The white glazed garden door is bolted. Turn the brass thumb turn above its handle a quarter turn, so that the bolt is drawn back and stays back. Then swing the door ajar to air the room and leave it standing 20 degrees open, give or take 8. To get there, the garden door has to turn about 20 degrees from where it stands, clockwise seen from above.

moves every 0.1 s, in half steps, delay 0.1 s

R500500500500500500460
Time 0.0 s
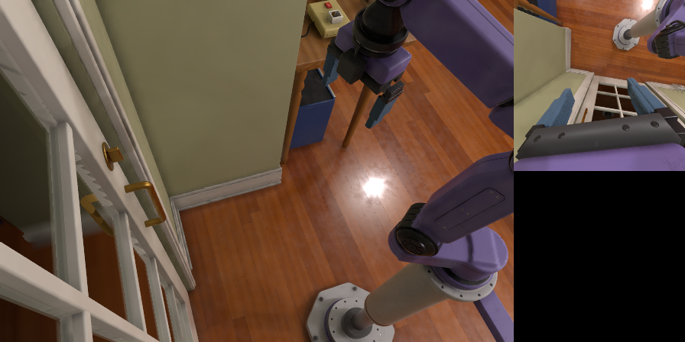C559 R542617356501600508561506421094e589590314

R482508499497500506460
R452520497492502515460
R428530493486504522460
R414534491484504528480
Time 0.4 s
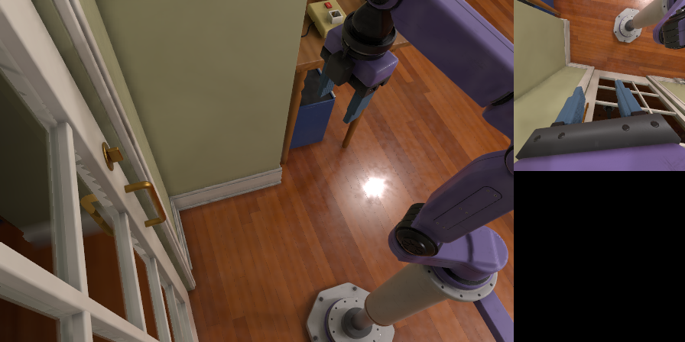C559 R534620356494600504560507420054e588590315

R410534490483504530500
R410532492483504532500
R412530493483506532500
R416528493483506532500
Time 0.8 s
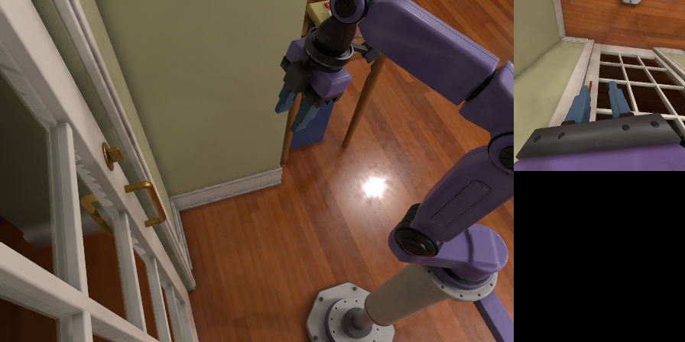C559 R515628354472596491555509417034e583589318

R420524492483504532500
R424522492483504532500
R426522493483504532500
R429520491483506532500
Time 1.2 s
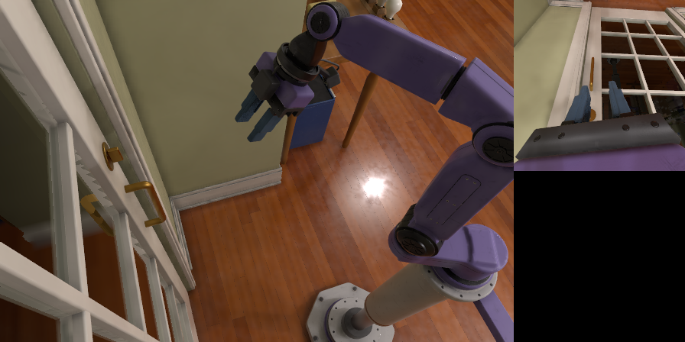C559 R497634352450585481550510414034e579589321

R432516492483506532500
R436514492483504532500
R438512493483504532500
R443510491483504532500
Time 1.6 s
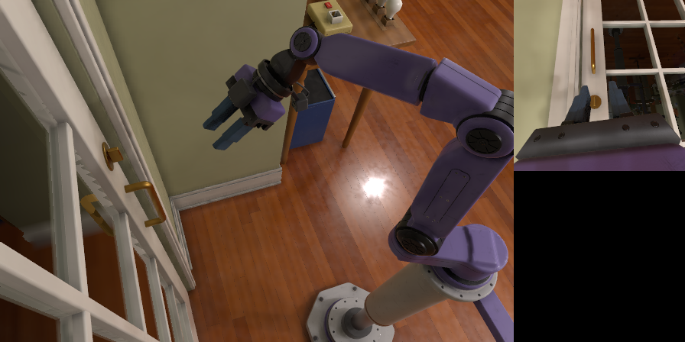C559 R482637350431567473544509411034e575590324

R447508492483504532500
R450506494483504532500
R454504495483506532500
R457502493483506532500
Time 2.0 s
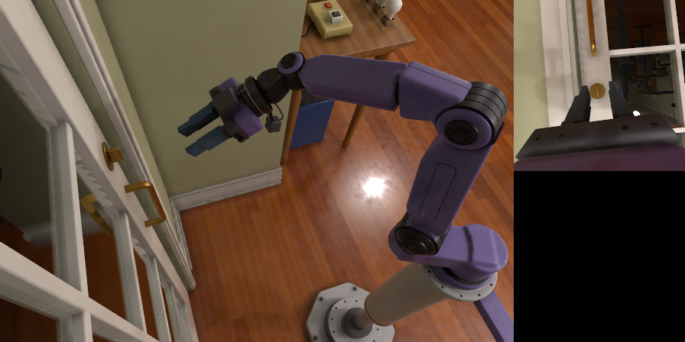C559 R469639348415542467539506408034e569591329

R461500492483504530500
R465498493483504530500
R468496495483506530500
R472496496486506528500
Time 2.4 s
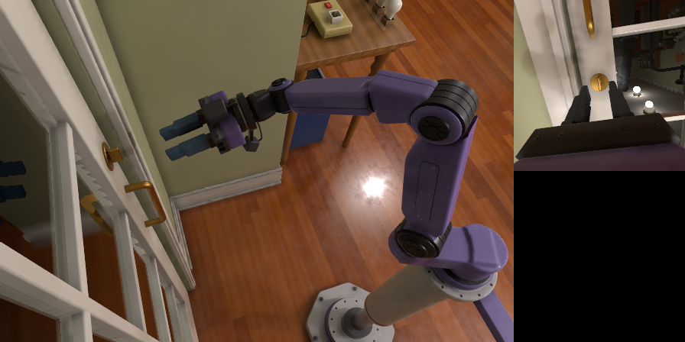C559 R462639347408520466535503406034e563593332

R478494497488504524500
R486496498489502519500
R492498499492502511500
R496498499497502506500
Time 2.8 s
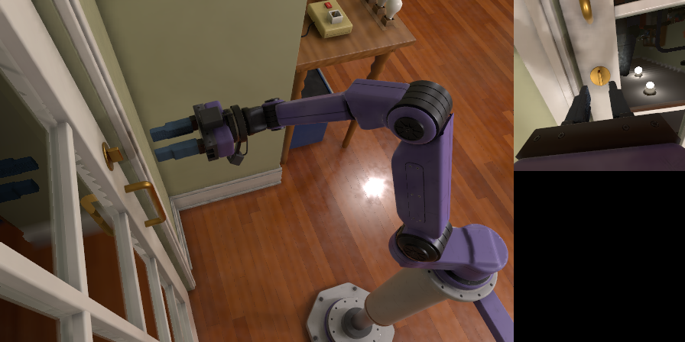C559 R458638346405501468532500405034e557596334

hold
hold
R485500494
R470500487
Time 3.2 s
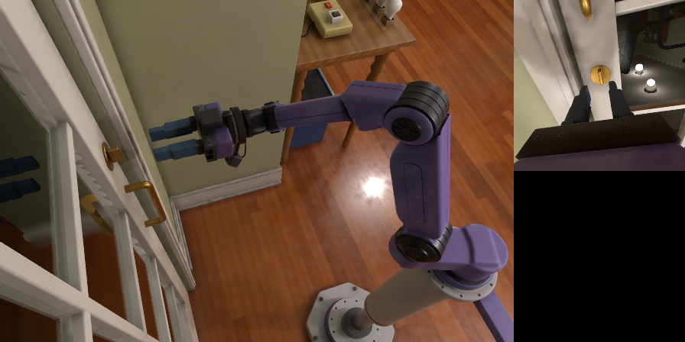C559 R457638346405500469531500405034e556597334

R458498481
R454498483
R456500483
R462500486
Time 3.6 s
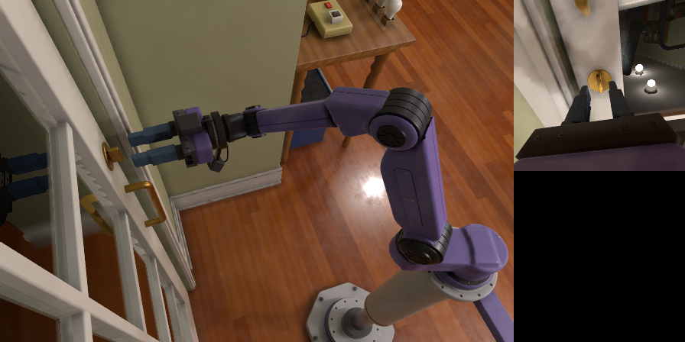C559 R448638342405500469531500405034e551599333

R469500491
R477500492
R489500494
hold
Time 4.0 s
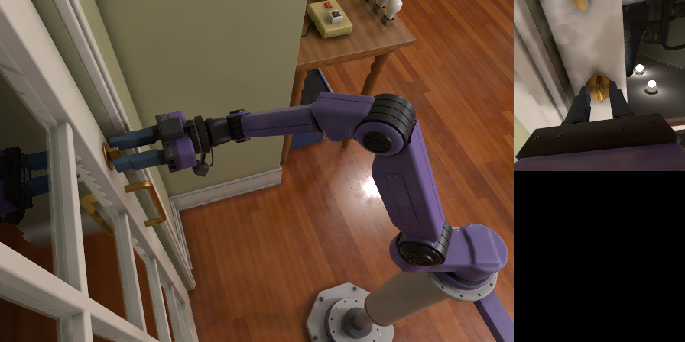C559 R441638340405500468532500405034e547601332

R500500502
R500500502500500500466
hold
hold
hold
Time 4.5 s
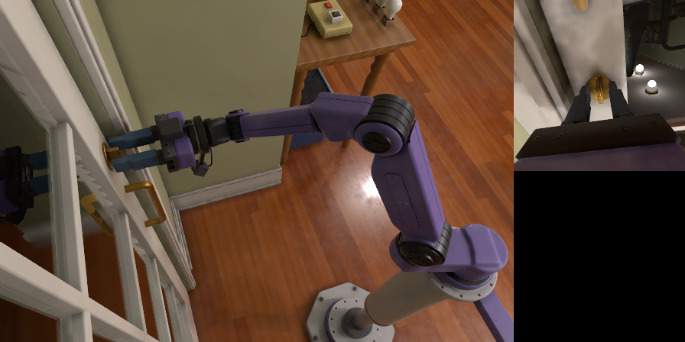C559 R441638340405500469531500405034e546602332

hold
hold
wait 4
R500500500483500493500
R500500500463500488500
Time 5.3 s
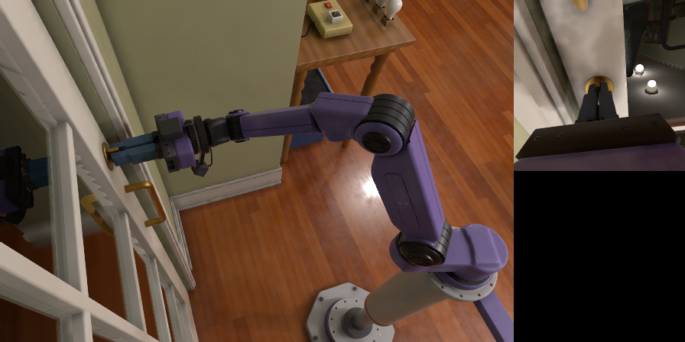C559 R441638340405500468532500405008e546602332

R500500500446500482500
R500500500431500477500
R500500500419500473500
R500500500412500470500
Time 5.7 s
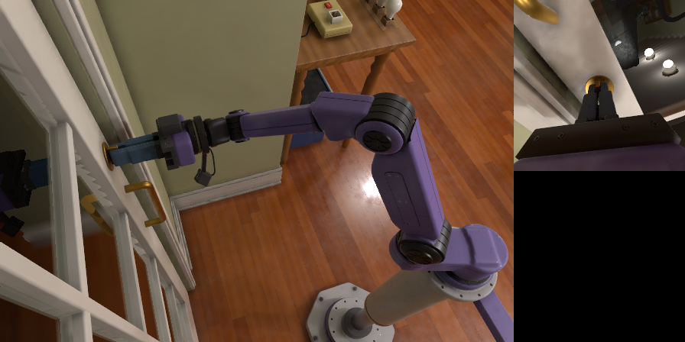C559 R441638340405500469529459413008e546601333

R500500502412500470500
R500500502415500473500
R500500502423500474500
R500500502433500477500
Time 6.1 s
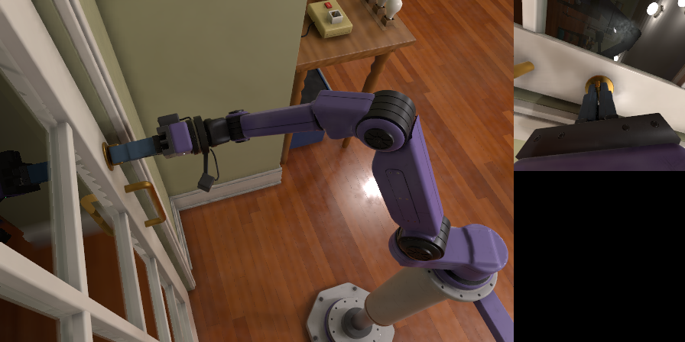C559 R441638340405500469514410459008e547601333

R500502502450500484500
R500502502465500489500
R500502502483500493500
hold
